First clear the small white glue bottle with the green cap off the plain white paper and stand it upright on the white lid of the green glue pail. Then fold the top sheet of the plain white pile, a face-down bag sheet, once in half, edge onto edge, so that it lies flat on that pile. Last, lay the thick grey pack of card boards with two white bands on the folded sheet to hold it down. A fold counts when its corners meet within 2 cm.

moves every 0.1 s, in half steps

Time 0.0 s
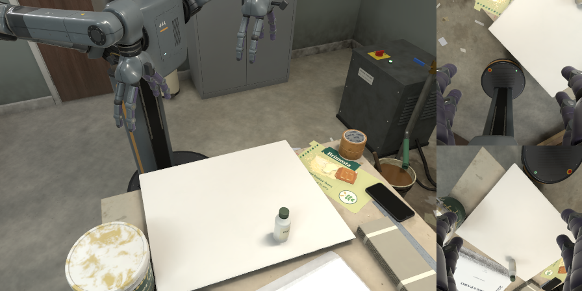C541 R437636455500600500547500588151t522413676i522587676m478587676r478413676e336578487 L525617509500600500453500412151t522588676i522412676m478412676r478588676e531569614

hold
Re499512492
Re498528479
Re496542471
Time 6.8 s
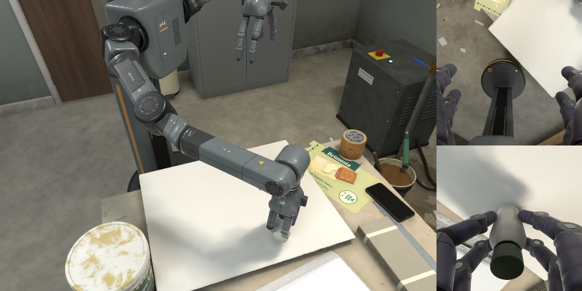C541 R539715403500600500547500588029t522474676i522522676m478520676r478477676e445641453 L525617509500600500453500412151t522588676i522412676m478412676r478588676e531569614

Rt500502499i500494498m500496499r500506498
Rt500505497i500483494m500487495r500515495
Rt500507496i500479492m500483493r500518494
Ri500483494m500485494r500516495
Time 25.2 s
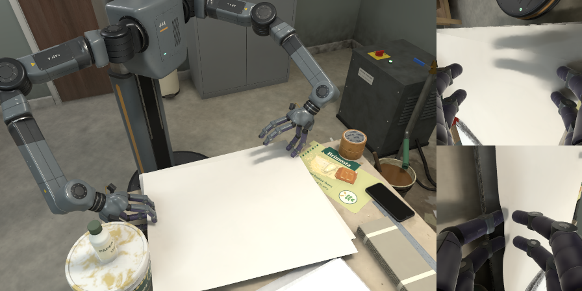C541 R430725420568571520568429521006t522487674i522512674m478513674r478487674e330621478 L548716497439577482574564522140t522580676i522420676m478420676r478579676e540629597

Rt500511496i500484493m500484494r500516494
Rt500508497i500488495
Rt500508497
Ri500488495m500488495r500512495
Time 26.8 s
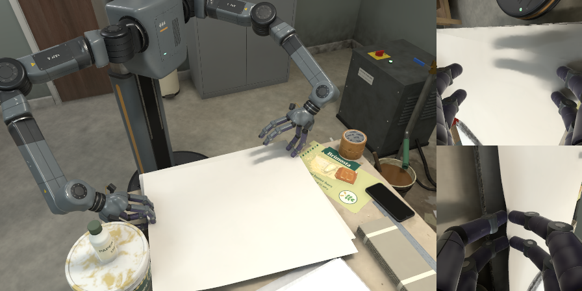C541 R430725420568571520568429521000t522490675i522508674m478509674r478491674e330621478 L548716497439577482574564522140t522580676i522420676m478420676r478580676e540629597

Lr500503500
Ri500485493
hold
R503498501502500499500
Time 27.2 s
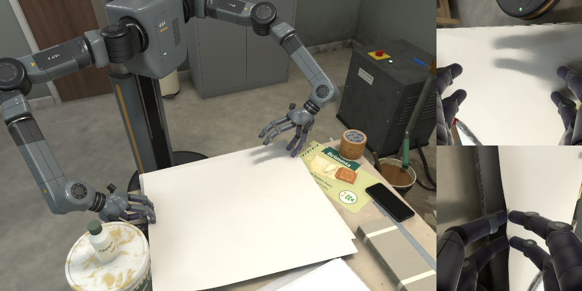C541 R430725420568571520568429521000t522490675i522508674m478509674r478491674e330621478 L548716497439577481574564522140t522580676i522420676m478420676r478579676e540629597

R512482503e497504503 L497506503
R522464506504500498500 L494506507501498502500r500504499
R529448511504498498500 L489506516
R532438513504498500500 L487506521500498504500
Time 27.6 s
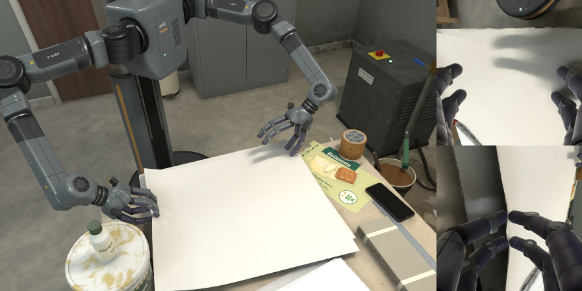C541 R434716422568570522567428519000t522490675i522508674m478509674r478491674e330619479 L547716499440578481574563523140t522580676i522420676m478420676r478580676e542628600

R532432514502498506500 L480504524499496507500
R532428514501496508500e497474503 L473504523500494509500t500499500
R531422515498496512500e501470502 L472504521500496509500r500503499
R530416513496498517500e506462498 L470504517500496509500
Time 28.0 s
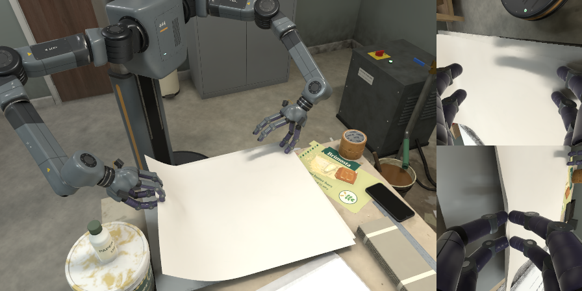C541 R440702425564574523571432520000t522490675i522508674m478509674r478491674e330613480 L543715502438576478572565524140t522580676i522420676m478420676r478580676e544625607

R530414513495498524500e511458491 L466502512498496512500r500502499
R531414511493498529500e515460485 L461502506496498515500
R531420511492498532500e524464474 L454500498495498519500r500502499
R530426509493500534500e528470468 L449500494494500522500
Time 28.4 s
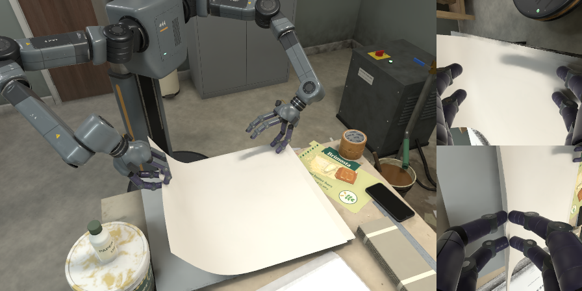C541 R447682428544588518585453525000t522490675i522508674m478509674r478491674e332604477 L533714503432569474565572524139t522579676i522420676m478420676r478581675e545627612

R527434508491500534500 L450500491493500520500r500501500
R529442507491500534500t500511495 L454500489495500519500
R533450510491500534500 L454500489495500519500t500501500
R537458510491500534500 L454500489493500520500
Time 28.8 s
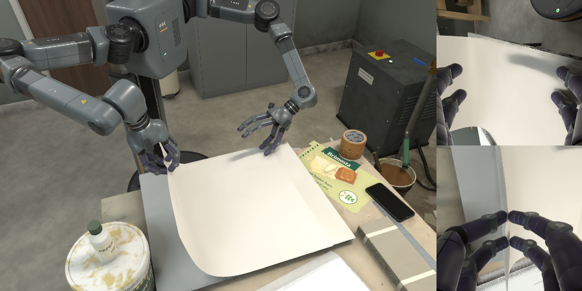C541 R452670429520597511594478527000t522490675i522508674m478509674r478491674e341600468 L524713501425559472555581521139t522579676i522420676m478420676r478580676e545631613

R540466511489500535500 L458500490493500518500r500502500
R544472511489500535500 L463502490495500518500
R547482512491500534500 L466502491496502515500
R547492512492500532500 L466502491496502515500
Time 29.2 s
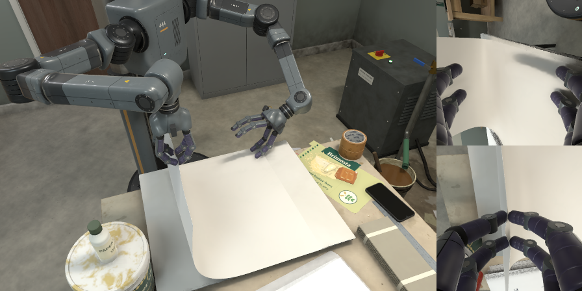C541 R461664432495600503596504527000t522490675i522508674m478509674r478491674e358608452 L516712499419550470547587517139t522579676i522420676m478420676r478579676e544636613

R537498510493500525500 L473502492497500512500
R523502508496500515500 L483502496
R514502507497500508500 L489502500498500505500t500503500
R511502506497500508500 L489502500r500504499
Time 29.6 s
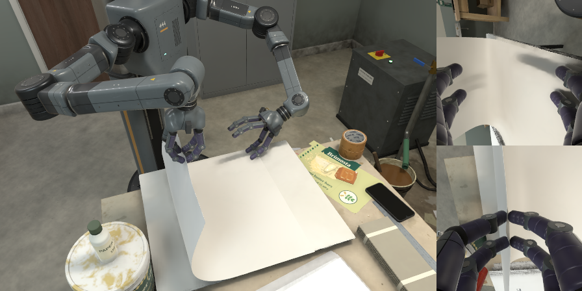C541 R465664433484599500595515526000t522490675i522508674m478509674r478492674e371617445 L513712498417546469543589516138t522578677i522420676m478420676r478579676e543638613

R512504503497500508500 L493502499t500503499
R514504503499500507500 L495502498500500504500
R513504505499500507500 L493502499
R513504505499500507500e526504491 L491504500498502505500t499503499
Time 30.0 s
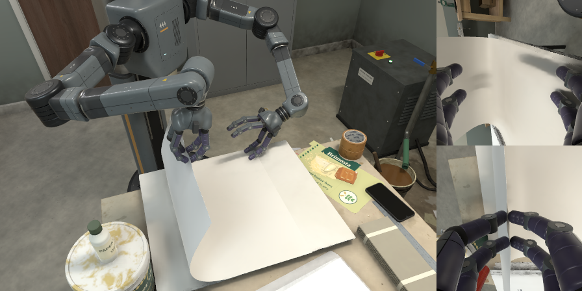C541 R467665434479598498595520526000t522490675i522507674m478509674r478492674e377621443 L512712497416545469542589516139t522579676i522420676m478420676r478579676e543639613

R513502505499498507500e525490492 L493504499r500504499e496508495
R512502503497498508500e522486490 L493504499
R516504506497500508500e529484492 L493504499499500503500e499506498
R520506507496500511500e534480492 L494504501e498506501
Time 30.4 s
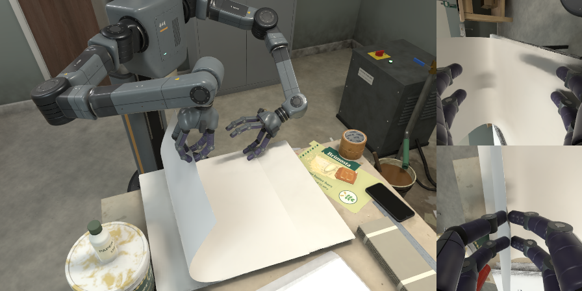C541 R470666435474596497593526526000t522490675i522507674m478509674r478492674e383619441 L510711497416543469541590515139t522579676i522420676m478420676r478579676e543640612

R520510507496500511500e535482491 L494504501e498506501
R520510507498500510500e534482494 L494504501e499504498
R519510505498500510500e534482494 L494504501501500502500t500503500e499506498
R519510505497500508500e533480496 L495504498r500504498
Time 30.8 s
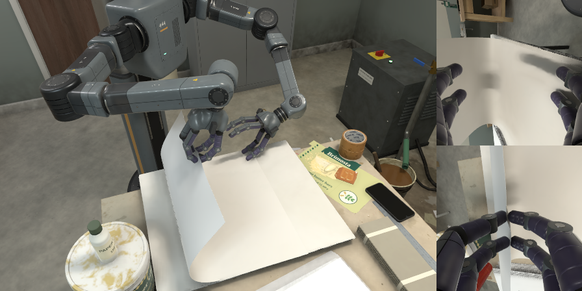C541 R474668436466594494591534525000t522490675i522508674m478509674r478492674e391615440 L509711497415543469540590515139t522579676i522420676m478420676r478579676e543640613

R525514507496500511500e540480496 L495504498t500504499
R542528512493500518500e581478496 L488504498
R565548520490500528500e620472500 L483504496
R573560523490500528500e633470510 L488504497
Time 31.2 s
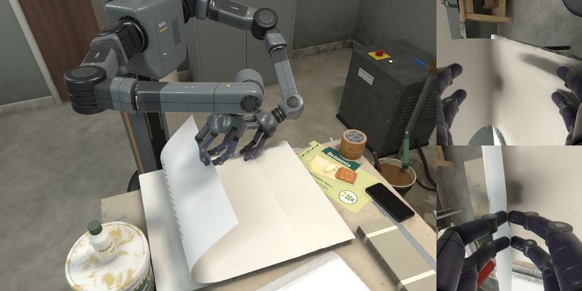C541 R483674438453588490585548523000t522490675i522507674m478509674r478492674e409610439 L507711496415543469540590515140t522580676i522420676m478420676r478580675e543640612

R568564521492500523500e624472520 L493504499r500503500
R558566518494500516500e609488525 Lr500503500
R553568516494500511500e596514526 Lr500503500
R550570515495498509500
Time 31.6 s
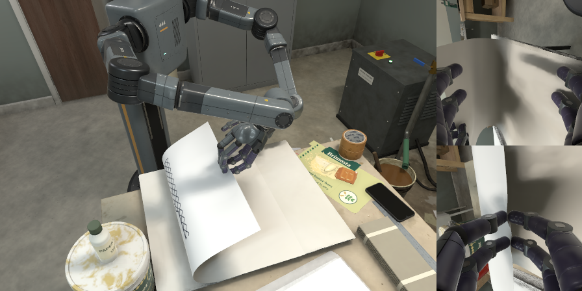C541 R496688442440579486576562519000t522490675i522507674m478509674r478492674e434608445 L506711496415543468540590515140t522580676i522420676m478420676r478580676e543640612

R550570515497498508500 Lt501503500
R550568515498500505500 Lr500502500
R548566514500500504500
R546562515m500485493 L497504499t500503499
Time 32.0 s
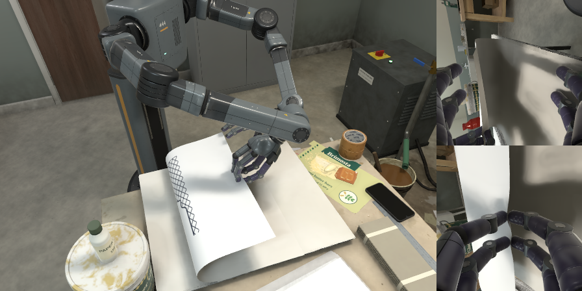C541 R508704446434574485572567518000t522490675i522507674m478509674r478492674e451616452 L506711496415543468540590515140t522579677i522420676m478420676r478580676e543640612

R548558514499498498500
R550550515
R551542517499500498500 Lr500503499
R553532516 L501504502
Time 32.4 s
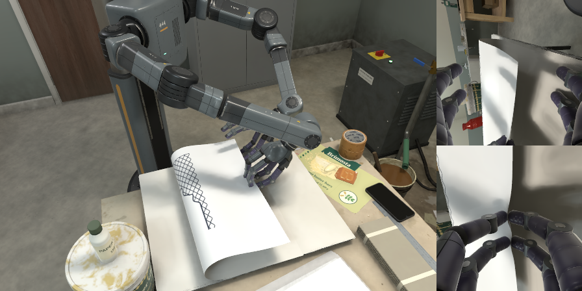C541 R519714449434574484571568518000t522490675i522507674m478509674r478492674e463624462 L506711496415543468540590515140t522579676i522420676m478420676r478579676e543640612

R555526516
R552524515
R543526514 Lr500503498
R525532509
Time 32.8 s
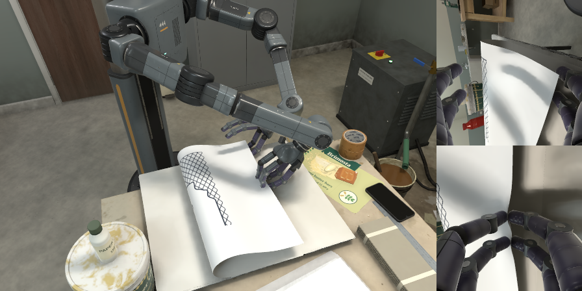C541 R529718452435574484572567518000t522490675i522507674m478509674r478492674e474631475 L506711496415543468540590515139t522579676i522420676m478420676r478579676e542640612

R511536504 Lt500504498
R502536499
R500530500
R500518500
